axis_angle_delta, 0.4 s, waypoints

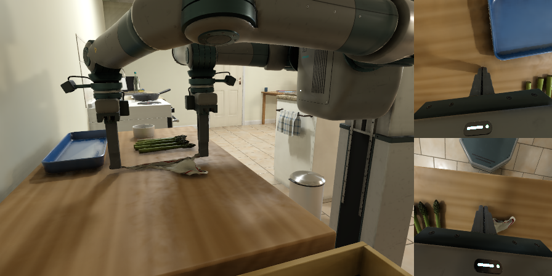R 482 82 29, 0 0 -100, -15 99 0, 2. L 712 127 24, 0 0 -100, 20 -98 0, 2. Base. Camera 539 742 235, -10 -96 -24, -99 11 -2

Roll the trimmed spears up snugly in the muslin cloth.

right position: 0.1 -0.3 -0.1; rotation: 0.00 0.01 1.00 17.9; gripper: 0.3
left position: -0.2 -0.1 -0.1; gripper: 0.0
base: 0.0 0.0 0.0
